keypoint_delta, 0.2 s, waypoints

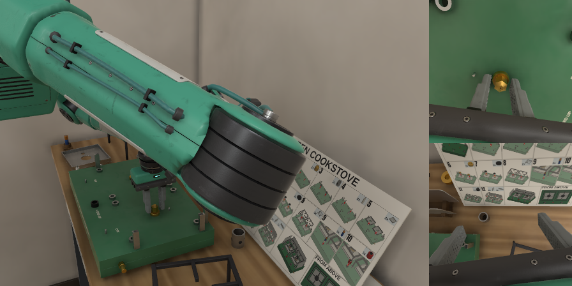R 79 441 783, 44 84 33, 59 0 -80, 110. L -147 631 932, 0 100 -1, -88 0 -47, 29. Base. Camera 717, 1 42 91, 100 -3 0

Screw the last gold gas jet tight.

R500500500 L500500500506499504494499497 B500500500
